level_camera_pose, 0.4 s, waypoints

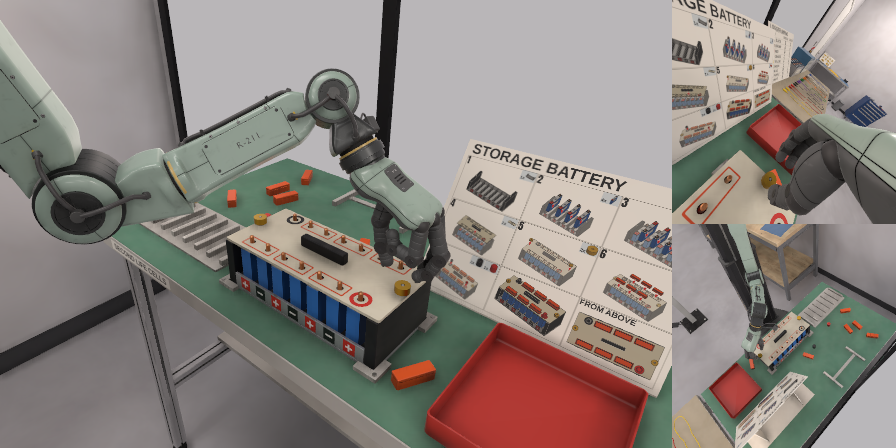R 110 389 571, 0 100 0, 84 0 -54, 36, tips 19 28 149, 31 83 150, 8 84 150, -13 48 80. Base. Camera 1414, 1 49 87, 100 -2 0
R527597393500600500584500446036t500500500i500500500m500500500r500500500 B500500500

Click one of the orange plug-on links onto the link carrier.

R531599378500600500550500413036
